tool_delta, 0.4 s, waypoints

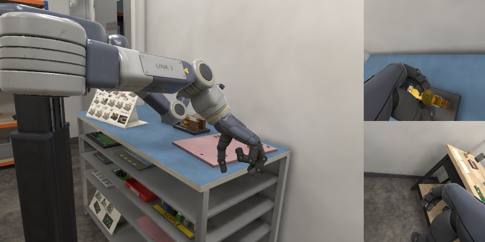R 143 253 553, 1 100 0, 100 -1 -3, 49, tips 15 14 125, 24 79 126, 6 78 125, -10 40 66, -21 40 60. L 136 316 1419, 0 100 2, -8 2 -100, 34, tips 15 -23 124, 24 -72 126, 7 -72 125, -10 -40 65, -21 -39 59. Base. Camera 428, 1 25 97, 100 -4 0

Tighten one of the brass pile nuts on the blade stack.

R500500500500499501501t500500500m500499500r500500500l499500499 L501500500500500513486t500493500i500509500m500508500r500499500l500500500 B500500500
